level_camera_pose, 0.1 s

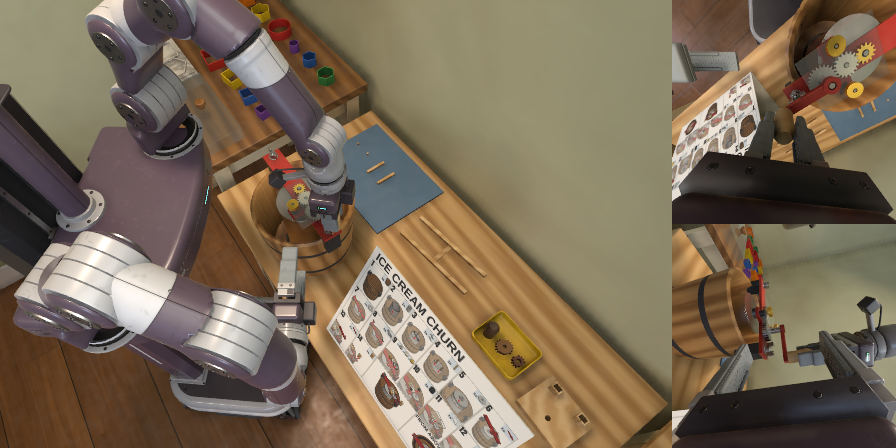R -140 791 383, 3 0 100, 0 -100 0, 94. L -63 761 470, 0 100 -1, 21 0 98, 28. Base. Camera 1078, -6 86 51, 100 8 0
R465698346503500600500400500094 L484690368500600499521500598028 B500500500

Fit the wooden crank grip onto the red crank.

L484690368500600500521500598046
